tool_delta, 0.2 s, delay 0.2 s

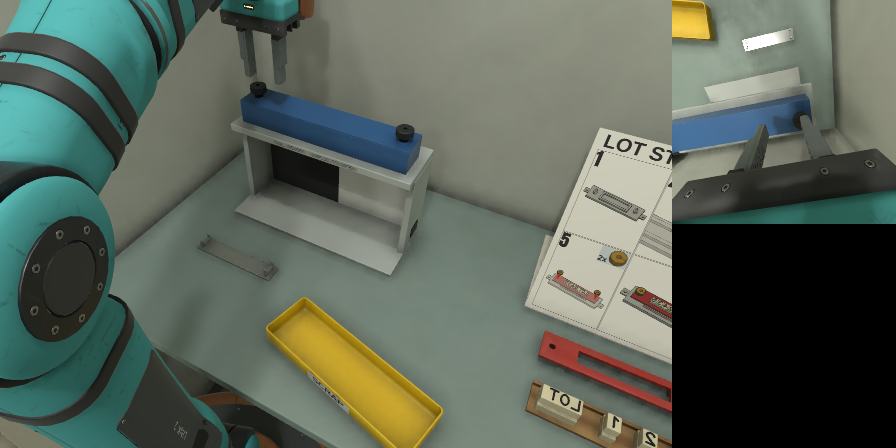R -109 340 705, 0 100 0, -89 0 45, 46. Camera 627, 1 69 72, 100 -2 0

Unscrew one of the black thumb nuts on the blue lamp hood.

R491527503500500503500
